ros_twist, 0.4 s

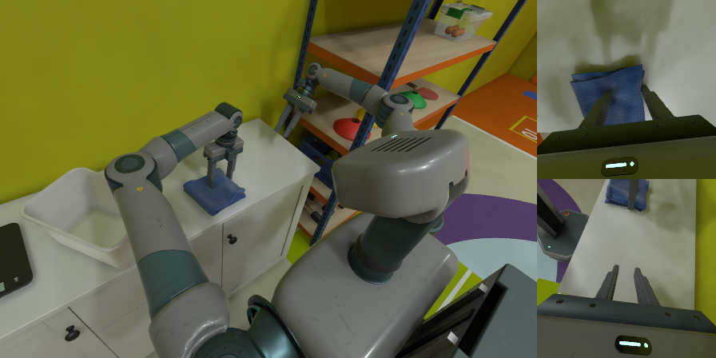R 660 -417 94, -6 58 -81, 99 11 0, 36. L 617 -99 20, 0 10 -100, 7 -99 -10, 69. Camera 22 284 739, 49 -52 -70, -63 -77 13

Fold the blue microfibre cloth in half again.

right_twist: {linear: {x: 0.000, y: 0.000, z: 0.000}, angular: {x: 0.00, y: 0.00, z: 0.00}}
right_gripper: {position: 0.036}
left_twist: {linear: {x: 0.001, y: 0.009, z: 0.001}, angular: {x: -0.01, y: 0.00, z: 0.00}}
left_gripper: {position: 0.063}
